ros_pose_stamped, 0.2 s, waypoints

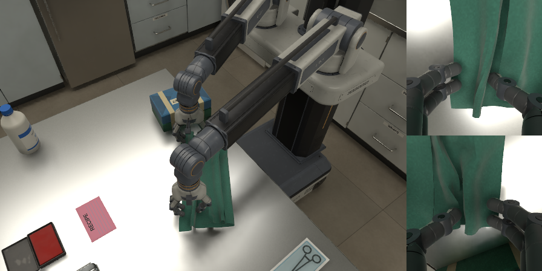R 581 91 896, 0 0 -100, 84 -55 0, 30, tips 0 -24 144, 12 23 146, -12 23 146. L 729 320 896, 1 0 -100, -84 55 -1, 31, tips 0 25 145, 12 -23 146, -12 -23 146. Camera 963 734 1810, -36 -53 -77, -82 57 0
right_pose: {position: {x: 0.5806, y: 0.0912, z: 0.8964}, orientation: {x: 0.880, y: 0.476, z: 0.002, w: 0.001}}
right_gripper: {position: 0.0302}
right_thumb: {thumb_x: 0.0000, thumb_y: -0.0243, thumb_z: 0.1445}
right_index: {index_x: 0.0115, index_y: 0.0232, index_z: 0.1458}
right_middle: {middle_x: -0.0115, middle_y: 0.0228, middle_z: 0.1456}
left_pose: {position: {x: 0.7290, y: 0.3197, z: 0.8965}, orientation: {x: -0.475, y: 0.880, z: -0.001, w: 0.003}}
left_gripper: {position: 0.0309}
left_thumb: {thumb_x: 0.0000, thumb_y: 0.0248, thumb_z: 0.1446}
left_index: {index_x: 0.0115, index_y: -0.0232, index_z: 0.1458}
left_middle: {middle_x: -0.0115, middle_y: -0.0233, middle_z: 0.1457}

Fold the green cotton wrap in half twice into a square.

right_pose: {position: {x: 0.5812, y: 0.0916, z: 0.8942}, orientation: {x: 0.880, y: 0.475, z: 0.001, w: 0.000}}
right_gripper: {position: 0.0241}
right_thumb: {thumb_x: 0.0000, thumb_y: -0.0183, thumb_z: 0.1435}
right_index: {index_x: 0.0115, index_y: 0.0181, index_z: 0.1448}
right_middle: {middle_x: -0.0115, middle_y: 0.0188, middle_z: 0.1446}
left_pose: {position: {x: 0.7285, y: 0.3197, z: 0.8930}, orientation: {x: -0.475, y: 0.880, z: 0.000, w: 0.001}}
left_gripper: {position: 0.0243}
left_thumb: {thumb_x: 0.0000, thumb_y: 0.0188, thumb_z: 0.1436}
left_index: {index_x: 0.0115, index_y: -0.0182, index_z: 0.1458}
left_middle: {middle_x: -0.0115, middle_y: -0.0193, middle_z: 0.1458}
